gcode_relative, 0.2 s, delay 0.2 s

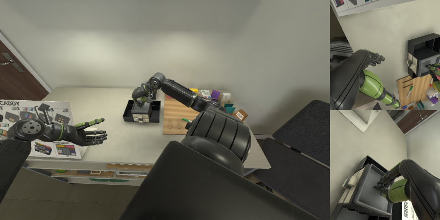R 467 -429 116, 13 -12 -98, 91 40 7, 0, tips 16 38 124, 25 52 126, 7 54 125, -10 43 56, -22 42 50. L 464 -178 178, -46 -85 -24, -28 -12 95, 96, tips 15 12 123, 21 -106 124, 4 -106 125, -13 -107 122, -28 -104 102. Base. Head -58 47. Camera 65 -71 620, 36 -58 -73, -85 -53 0

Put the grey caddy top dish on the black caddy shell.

T1 G91 G1 X-1.3 Y1.2 Z-2.8 A-0.9 B-0.5 C0.0 S0.3
